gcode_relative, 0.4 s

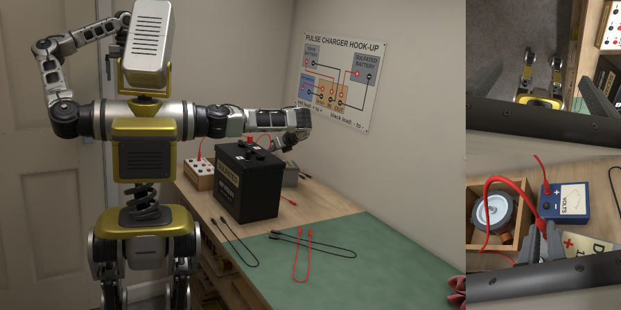R 472 -568 163, 70 32 -63, 42 -91 0, 11. L 397 72 484, 0 0 -100, 0 -100 0, 110. Base. Camera -1110 -7 754, 91 -22 -35, -20 -98 7

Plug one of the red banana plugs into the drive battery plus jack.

T1 G91 G1 X0.0 Y-0.8 Z-7.6 A0.0 B0.0 C0.0 S0.4
